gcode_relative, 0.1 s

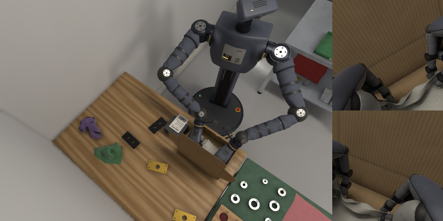R 617 25 49, 29 40 -87, 96 -15 25, 0, tips 16 38 126, 17 52 126, 7 45 62, -10 43 56, -22 42 51. L 638 118 51, 17 -27 -95, -93 28 -24, 0, tips 8 -40 122, 18 -51 124, 7 -45 63, -10 -43 56, -22 -42 51. Base. Camera 1039 64 1386, -38 -23 -89, -43 90 -5

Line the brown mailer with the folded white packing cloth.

T1 G91 G1 X4.9 Y-1.1 Z-4.0 A-0.1 B-0.2 C0.0 S0.2
T1 M100 (thumb) 0.4 2.2 -2.0
T1 M100 (index) 0.8 -2.9 -1.8
T2 G91 G1 X5.4 Y-1.4 Z-3.9 A0.0 B-0.9 C0.2 S0.1
